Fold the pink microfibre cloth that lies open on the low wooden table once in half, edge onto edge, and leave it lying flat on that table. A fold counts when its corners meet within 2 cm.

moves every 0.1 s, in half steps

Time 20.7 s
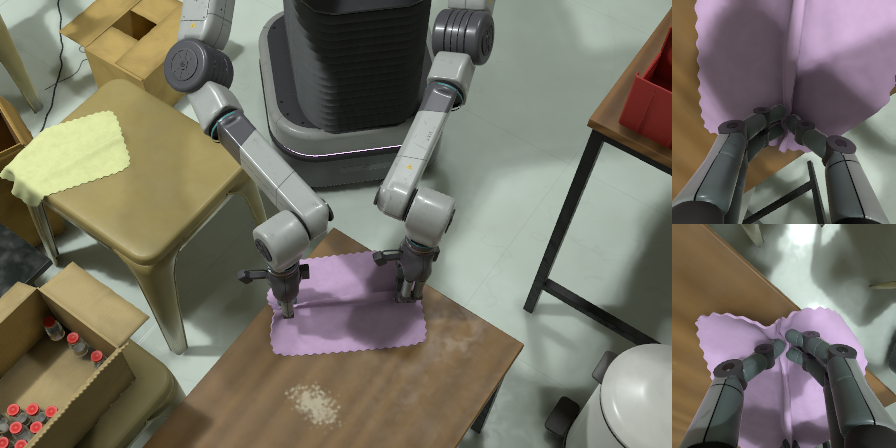C558 R475868433500600499489501599000t500493646i512509646m488509646e435797521 L531868439483598488482509598000t500509646i512495648m488494647e561796540

Rt500499500i500496500m500496500 L503502507t500494500i500505499m500501500
R499504504i500495500m500495500 Lt500495498i500505498m500504499
Rt500499499i500494499m500494499 Lt500490496i500509496m500508497
Ri500494500m500494500 Lt500487494i500512495m500511496
Ri500494500m500494500 L503502507
R499502504t500503499i500498499m500498499
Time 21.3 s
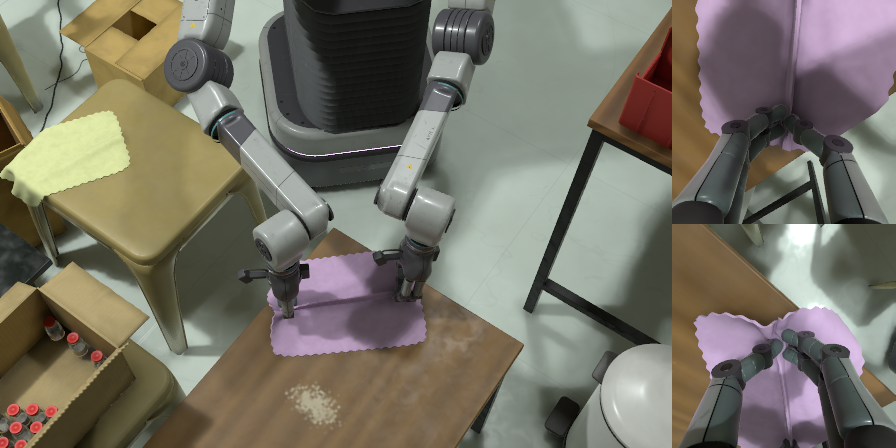C558 R475868433500600499489501599000t500490646i512505647m488505647e435797521 L531867439483598488482509598000t500508647i512496648m488495647e561796540

Rt500508497i500496497m500496497 Li500511495
Rt500512495i500493496m500493496
Rt500513495i500491496m500492496
R499500504
hold
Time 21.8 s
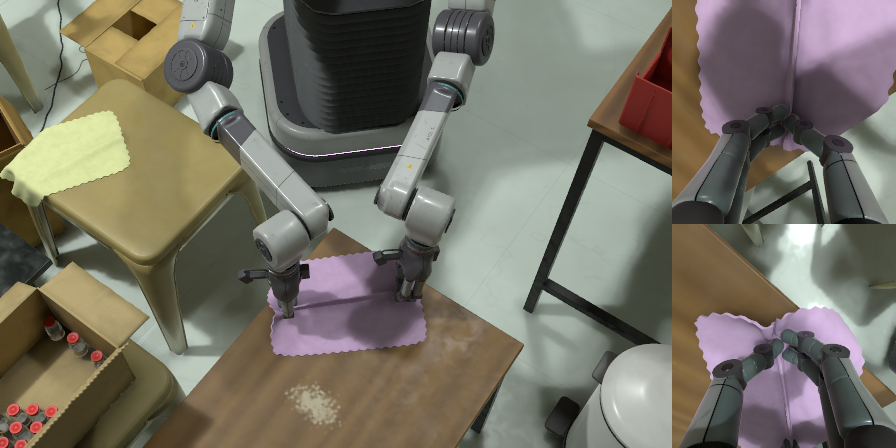C558 R475868433500600499489501599000t500491646i512505647m488505647e435797521 L531867439483598488482509598000t500508647i512496648m488495647e561796540

hold
hold
hold
hold
hold
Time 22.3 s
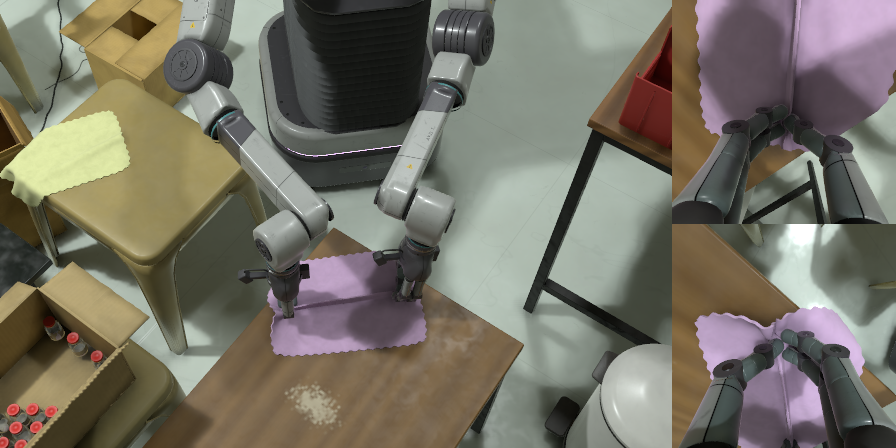C558 R475868433500600499489501599000t500491646i512505647m488505647e435797521 L531867439483598488482509598000t500508647i512496648m488495647e561796540

hold
hold
hold
hold
R500478500492498499500 L504482503492498501500
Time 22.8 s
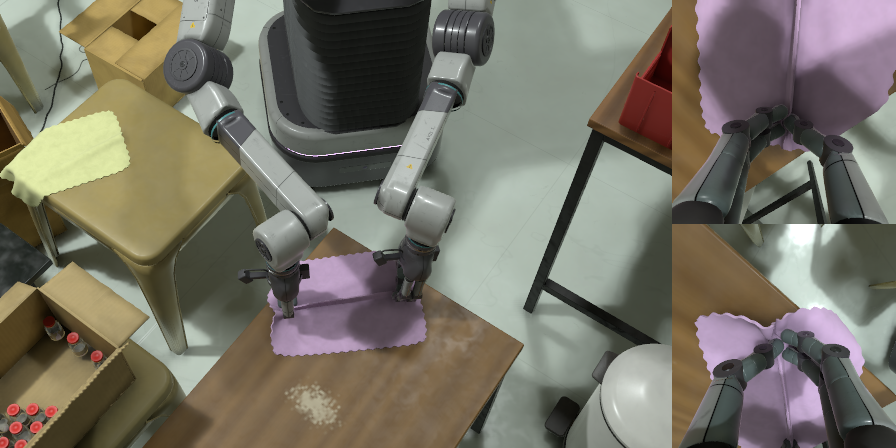C558 R475868433500600499489501599000t500491646i512505647m488505647e435797521 L531867439483598488482509598000t500508647i512496648m488495647e561796540

R501454496484496497500 L504460501484496499500
R501426484480496497500i500495498 L503436496480496497500
R505412472478494496500 L504420488478494496500
R507418459480492497500 L506424479480494497500
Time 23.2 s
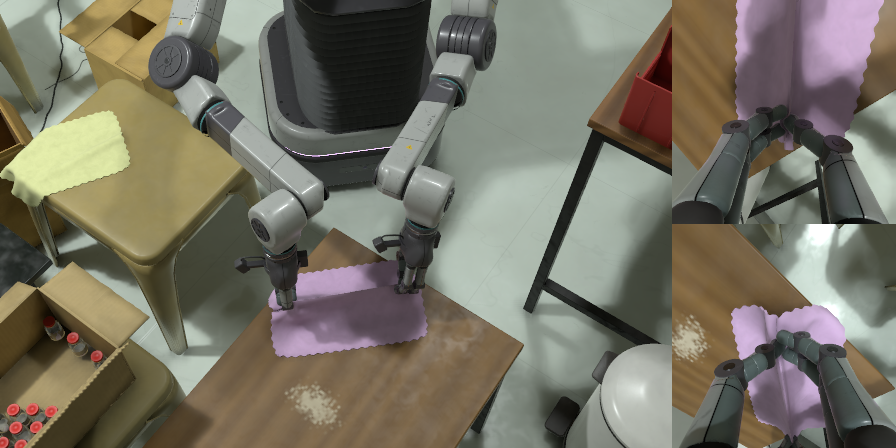C558 R476855429502599486486514598000t500493645i512500645m488505647e428796522 L531856437486596474479522595000t500508647i512496648m488496647e564805545

R509428447480492497500 L507430469480492497500
R511438435480492497500 L507434459480492497500
R512448429478490496500 L508442451481490495500
R513456421479490494500 L512450443481490495500
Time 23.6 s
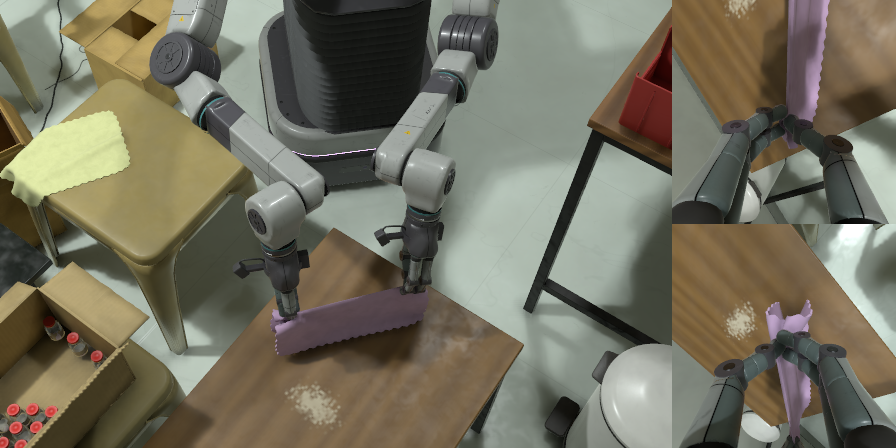C558 R478842415507596472480529594000t500493645i512500645m488505647e431790518 L533843428490591461474536590000t500508647i512496648m488495647e564802543

R514466417479490494500 L511458437479490494500e502450466
R516476419479490494500 L511472437479490494500e504446466
R513484425479490494500 L512480439479490494500
R510490439479492494500 L510486451479490494500
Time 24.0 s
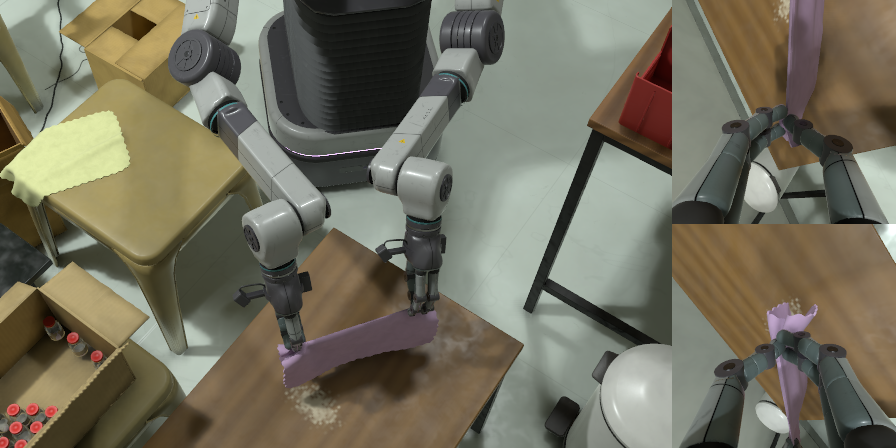C558 R481837397513590460475543587000t500493645i512500645m488505647e442783513 L535836414498585447470550581000t500508647i512496648m488495647e564793537

R507494457479494494500 L508492465481492495500
R504496478487496496500 L507496483
hold
L501498504498500500500
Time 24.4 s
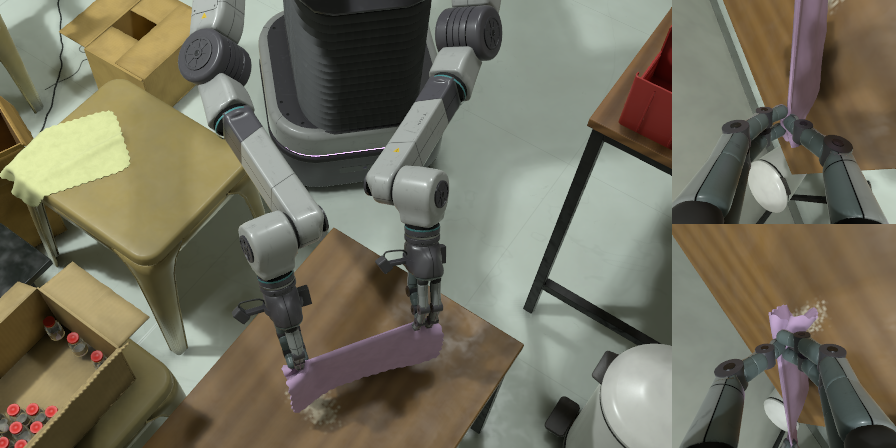C558 R482836390517586452473551582000t500493645i512500645m488505647e445782512 L536835408502580440468557576000t500508647i512496648m488495647e562789535

hold
hold
hold
L503496507
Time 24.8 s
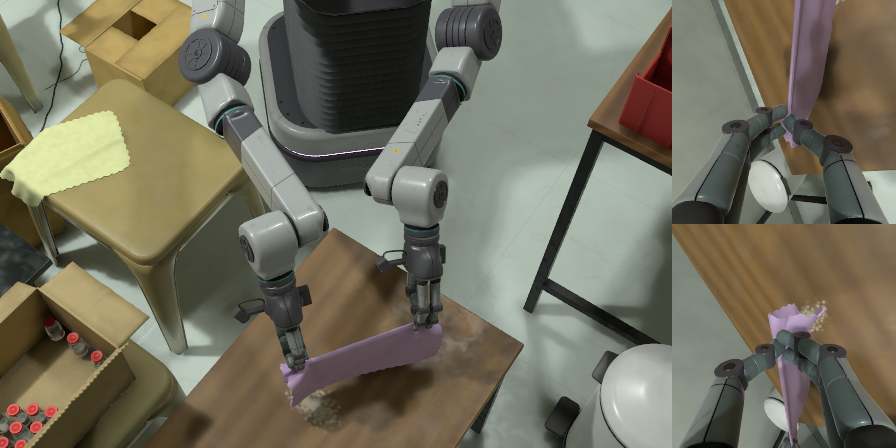C558 R482836390517586452473551582000t500493645i512500645m488505647e445782512 L536836408502580440469558575000t500508647i512496648m488495647e562789536

hold
hold
hold
hold
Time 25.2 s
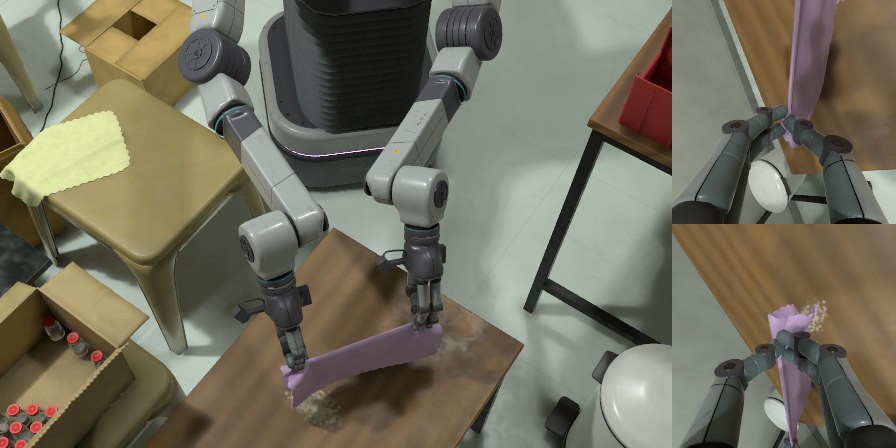C558 R482836390517586452473551582000t500493645i512500645m488505647e445782512 L536836408502580440469558575000t500508647i512496648m488495647e562790536

hold
hold
hold
hold
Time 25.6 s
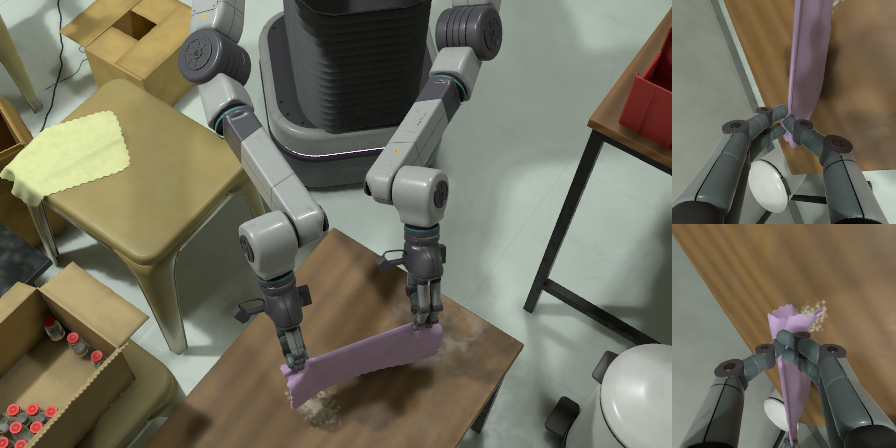C558 R482836390517586452473551582000t500493645i512500645m488505647e445782512 L536836408502580440469558576000t500508647i512496648m488495647e562790536

hold
hold
hold
hold
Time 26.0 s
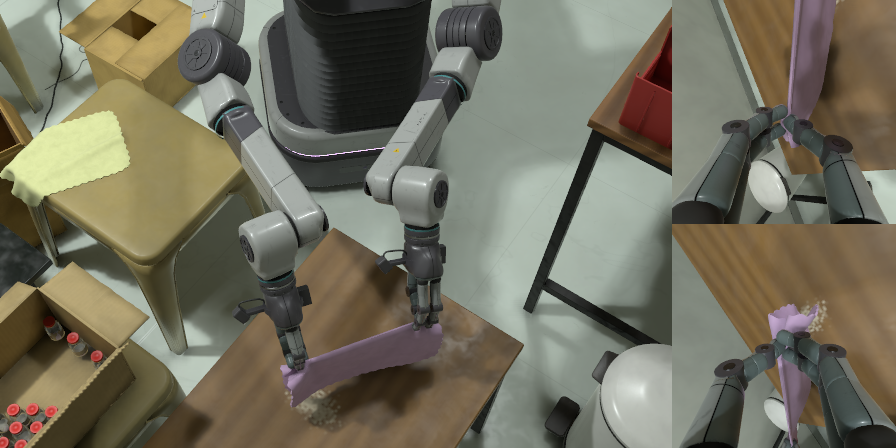C558 R482836390517586452473551582000t500493645i512500645m488505647e445782512 L536836408502580440469558576000t500508647i512496648m488495647e562790536

hold
hold
hold
hold
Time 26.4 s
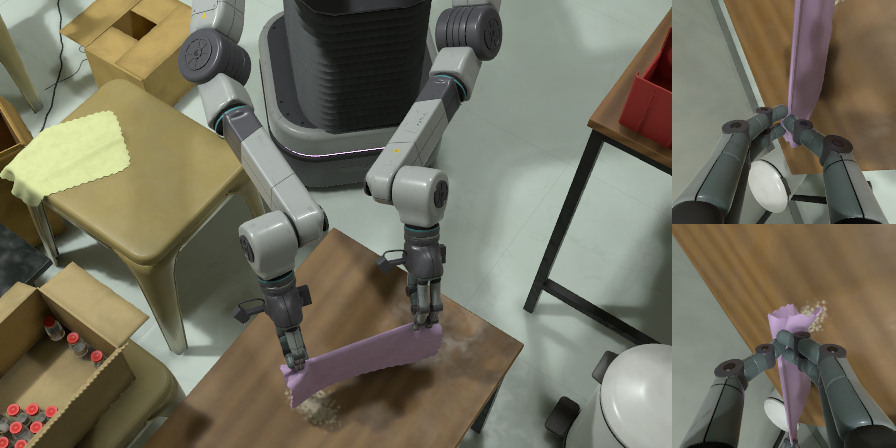C558 R482836390517586452473551582000t500493645i512500645m488505647e445782512 L536836408502580440469558576000t500508647i512496648m488495647e562790536

hold
hold
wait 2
R498508514502500502500 L498512512504498503500
R496524524506500503500 L494530521508498503500
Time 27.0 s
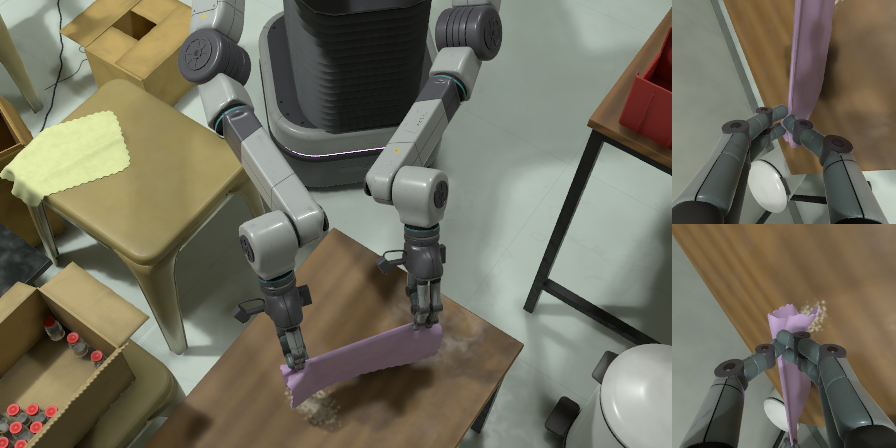C558 R482837391517586452473551582000t500493645i512500645m488505647e445783512 L535837408502580441468557576000t500508647i512496648m488495647e562789536

R490538535512500504500 L488542535513500504500
R486546546519500507500 L484546546519500507500
R482548556523500508500 L481548556523500510500
R482550560525500508500 L481550562525500510500e497508506
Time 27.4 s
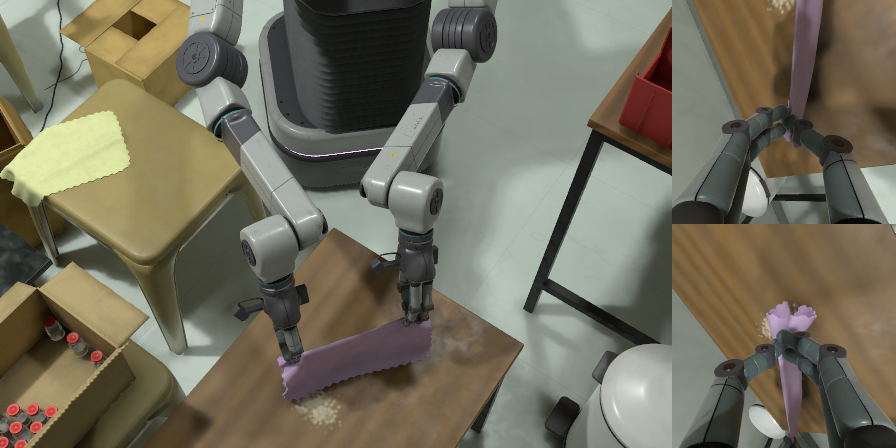C558 R479847399513592463471540587000t500493645i512500645m488505647e443786514 L532847416498587451465545582000t500508647i512496648m488495647e560793538

R479552563527500509500 L481552564525500508500e505514507
R482550560523500508500 L482550560519500507500e504520511
R480550561513500506500 L481550562512502504500
R480542558 L482544558
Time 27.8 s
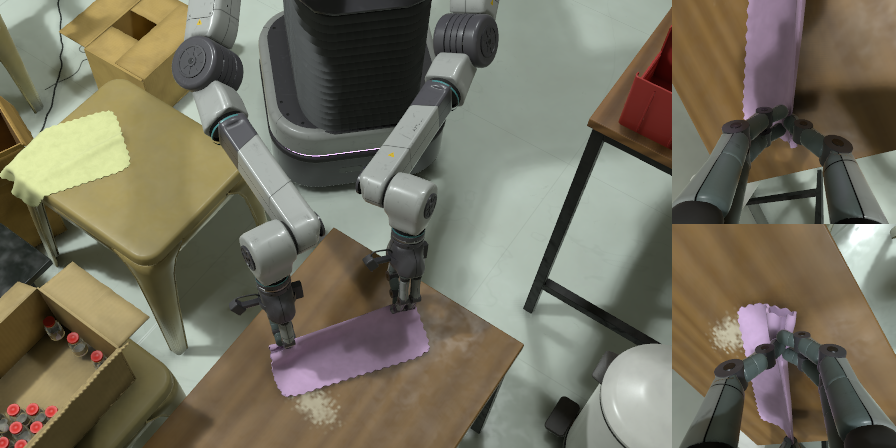C558 R475859411508597477469525592000t500493645i512500645m488505647e439791517 L528859429494593463463532587000t500508647i512496648m488496647e563800542

R483536552502500500500 L483536552
R487526540 L487526540
R491516531 L493516531
R492510523 L494508521
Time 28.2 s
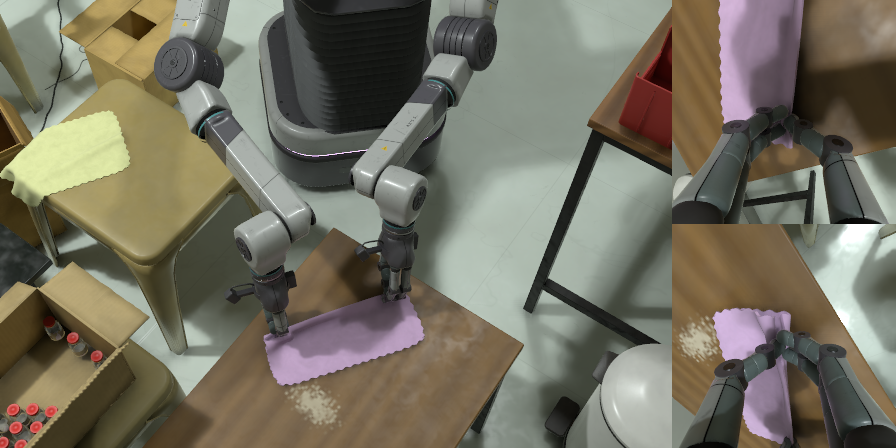C558 R472866420508597478469524592000t500493645i512500645m488505647e430797523 L525866438494593464464532588000t500508647i512496648m488496647e564809548

R498502512 L498500512
hold
hold
hold
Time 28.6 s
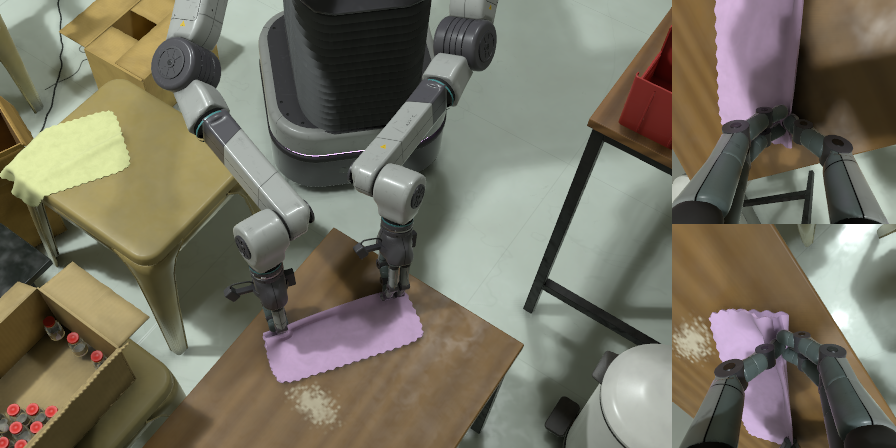C558 R471866421508597478469524592000t500493645i512500645m488505647e429798523 L524866439494593464464532588000t500508647i512496648m488496647e564810549

hold
hold
hold
R500494502
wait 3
R499496504t500507496i500498499m500493497 L501498504t500490494i500509495m500507496
R499496506t500498498i500507500m500503499 L499498506t500500497i500498497m500498498
R497496508t500488500i500517501m500513500 L499496508t500510499i500487499m500487500
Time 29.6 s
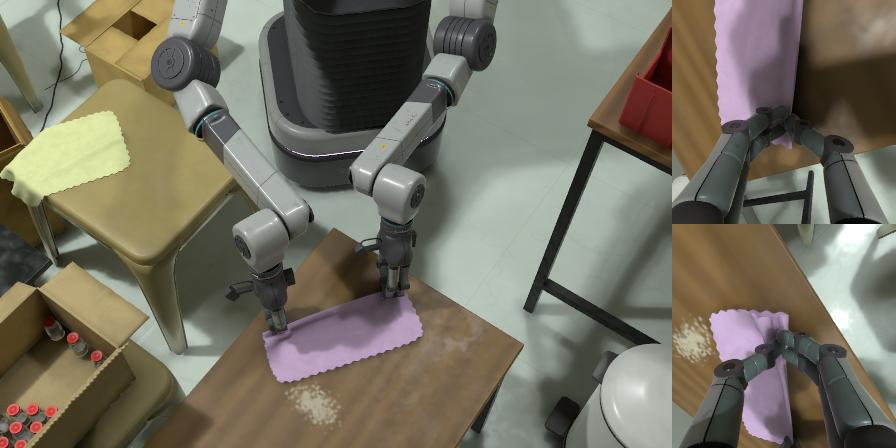C558 R471866421508597478469524592000t500493645i512501645m488505646e429798524 L524867439493593464464532588000t500508646i512496647m488495647e564810550

R498494510t500485500i500518501m500516500 L498492510t500514500i500483499m500484500
R498492512t500486501i500516501m500515500 L498492512t500514500i500483500m500484500
R498492512t500493500i500509501m500508500 L498494512t500508500i500490500m500491500
R492490513504500503500t500498500 L500490514506500503500t500503500i500496500m500497500
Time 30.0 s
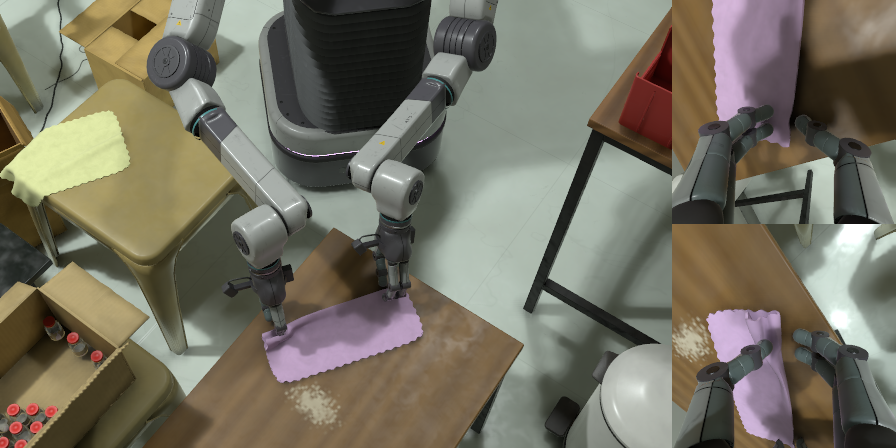C558 R470866423508597478469524592025t500478645i512519646m488520646e427799525 L523866441494593464464532588026t500522645i512479646m488479646e564812551

R488486512510500504500 L499486516510500504500
R484486511513500504500 L499486518513500504500
R484492513515500505500 L501492518515500507500t500499500
R488504512515500507500 L501504516515500507500
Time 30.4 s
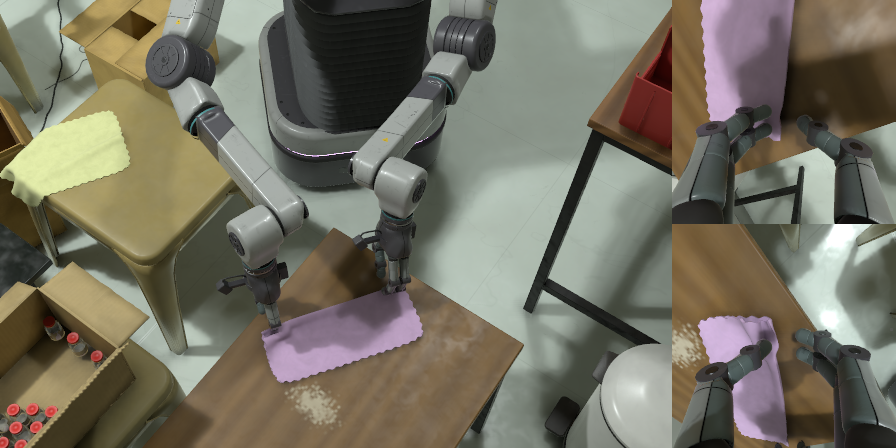C558 R467864426505599486469515594026t500478645i512521647m488521646e427797523 L523864444490596472463523590027t500523645i512479646m488479647e564811550

R492512509513500506500 L500512512513500504500
R499514508 L499514508
R499508506 L499508506
R499500504500500500500
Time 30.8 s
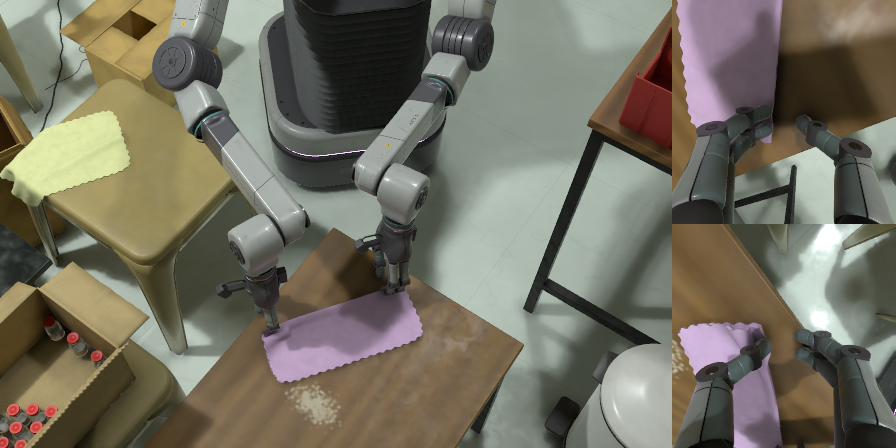C558 R466867427502600492469508595026t500478645i512521647m488521646e430796522 L523867446489597478463516591025t500521645i512479646m488479647e563810549

R500488502 L501492504
R500460502 L503464505t500502501
R493430503 L503430505
R489402504 L505402507t500501500
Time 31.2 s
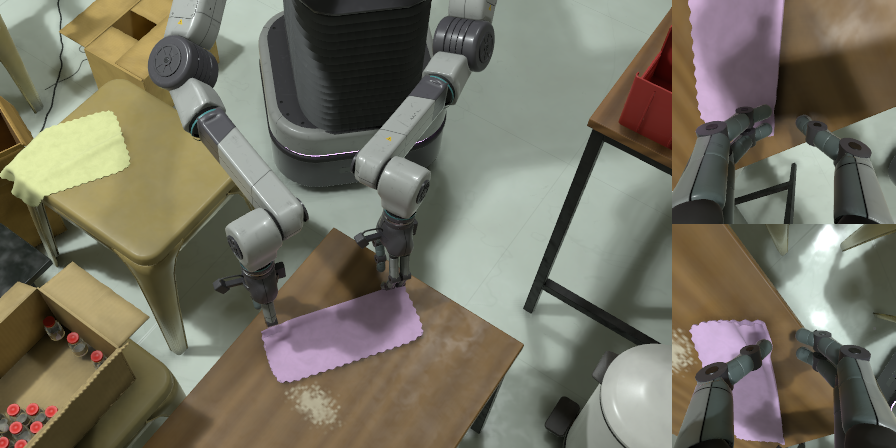C558 R465860427502600492469508595026t500478645i512521647m488521646e427795522 L523860446489597478463517591026t500522646i512479646m488479647e564810550

R485394506e475464490 L506394511e509484485
R481394505 L506394511e513482482
R479402503 L506402511e522478475
R487438504 L504440511e519484481
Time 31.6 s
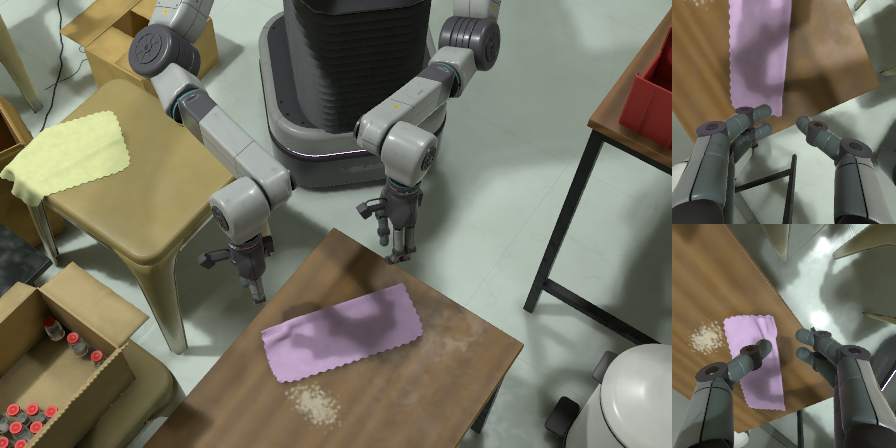C558 R461839427502600492469509595026t500478645i512521647m488521646e420788521 L524839448489597477462517591027t500522645i512479646m488479647e567808547

R495474503 L503476505
hold
hold
hold
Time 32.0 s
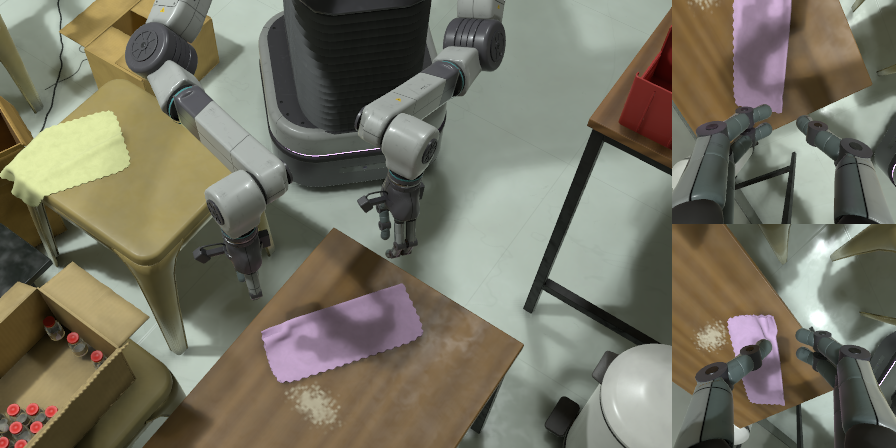C558 R460837427502600492469508595026t500478645i512521647m488521646e420787521 L524837449489597478463516591027t500522645i512479646m488479647e568807546

hold
L502496502
L502496500
hold
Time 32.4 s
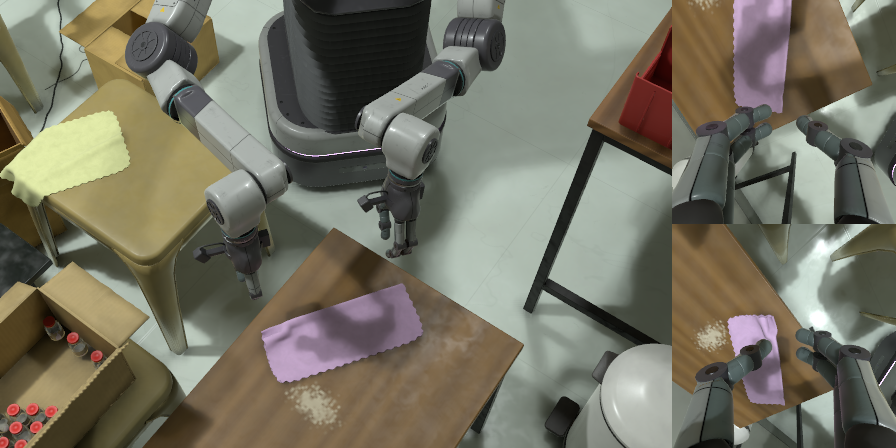C558 R460837427502600492469508595026t500478645i512521647m488521646e420787521 L524837449489597478463517591027t500522645i512479646m488479647e568807546

hold
R502496502
hold
hold
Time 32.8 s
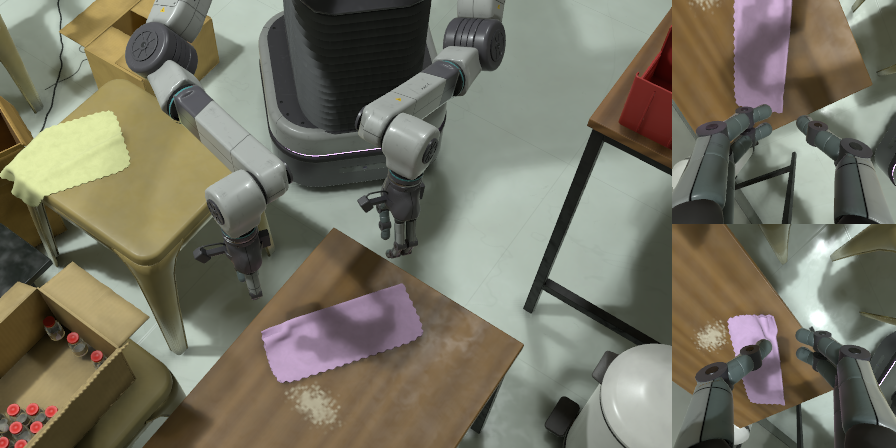C558 R461837427502600492469508595026t500478645i512521647m488521646e420787521 L524837449489597478463517591027t500522645i512479646m488479647e568807546

hold
hold
hold
hold
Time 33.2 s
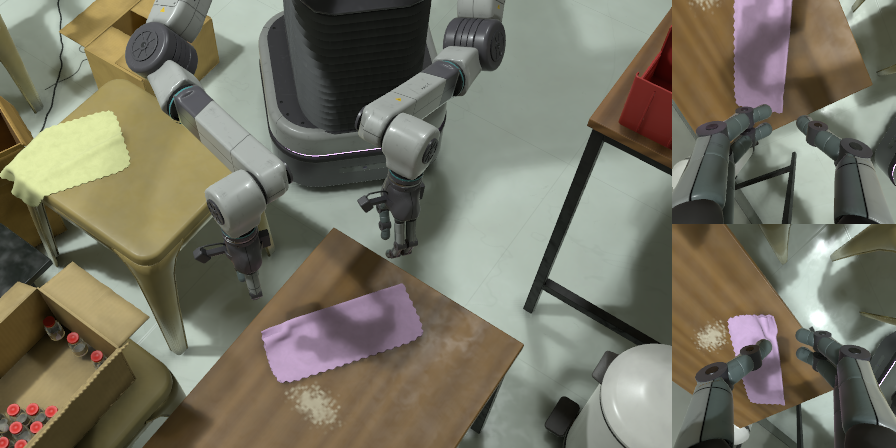C558 R461837427502600492469508595026t500478645i512521647m488521646e420787521 L524837449489597478463517591027t500522645i512479646m488479647e568807546

done
